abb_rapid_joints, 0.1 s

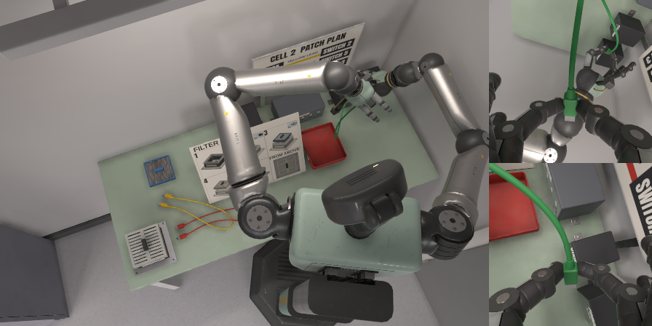R joints 68 30 -61 69 -76 -4 104, 663 -102 221, 13 49 -86, 94 21 27, 8, tips 0 -14 144, 23 78 145, 0 12 146, -23 79 145. L joints 111 26 -82 114 -70 5 45, 502 -59 475, 30 -45 -84, 78 63 -6, 9, tips 0 14 145, 23 -77 145, 0 -13 146, -23 -77 146. Torso joints 869. Base. Camera -150 218 1620, 33 6 -94, 10 -99 -3
T_ROB_R: MoveAbsJ [68.1,29.6,-61.1,68.8,-75.8,-3.6,104.0], vmax, fine, tool0;
T_ROB_R: g_MoveTo 8.0;
T_ROB_R: Set_thumb [0.0,-13.8,143.9];
T_ROB_R: Set_index [23.0,77.8,144.9];
T_ROB_R: Set_middle [0.0,11.9,145.7];
T_ROB_R: Set_ring [-23.0,79.4,144.8];
T_ROB_L: MoveAbsJ [111.3,26.0,-82.1,114.0,-70.3,5.1,44.7], vmax, fine, tool0;
T_ROB_L: g_MoveTo 9.4;
T_ROB_L: Set_thumb [0.0,14.2,144.6];
T_ROB_L: Set_index [23.0,-77.3,145.4];
T_ROB_L: Set_middle [0.0,-12.9,146.0];
T_ROB_L: Set_ring [-23.0,-77.3,145.7];
Set_torso [869.1];
Set_base [0.0,0.0,0.0];

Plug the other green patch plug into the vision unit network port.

T_ROB_R: MoveAbsJ [76.7,26.5,-73.1,59.4,-76.6,3.9,95.1], vmax, fine, tool0;
T_ROB_R: g_MoveTo 0.0;
T_ROB_R: Set_thumb [0.0,5.8,134.1];
T_ROB_R: Set_index [23.0,77.6,145.0];
T_ROB_R: Set_middle [0.0,-18.4,128.4];
T_ROB_R: Set_ring [-23.0,79.4,144.9];
T_ROB_L: MoveAbsJ [112.6,23.9,-89.1,116.3,-69.5,-1.0,54.3], vmax, fine, tool0;
T_ROB_L: g_MoveTo 0.0;
T_ROB_L: Set_thumb [0.0,5.2,140.6];
T_ROB_L: Set_index [23.0,-77.9,145.5];
T_ROB_L: Set_middle [0.0,1.1,140.0];
T_ROB_L: Set_ring [-23.0,-77.3,144.7];
Set_base [0.1,0.1,0.0];
